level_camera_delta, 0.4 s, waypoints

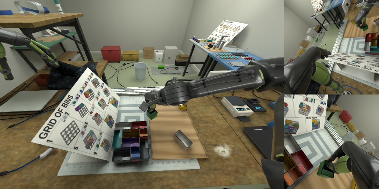R 40 391 299, -1 100 2, -46 -2 89, 0, tips 15 40 125, 16 52 126, 6 45 65, -10 41 58, -22 41 53. L -350 154 278, 0 100 0, -69 0 -72, 96, tips 15 12 123, 21 -106 124, 4 -106 125, -13 -107 122, -28 -104 102. Base. Camera 542, 0 69 72, 100 0 0

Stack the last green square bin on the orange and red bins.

R473517439502554501500t501509497i501491497m500500500r500502499l501499501 L499500500 B500500500
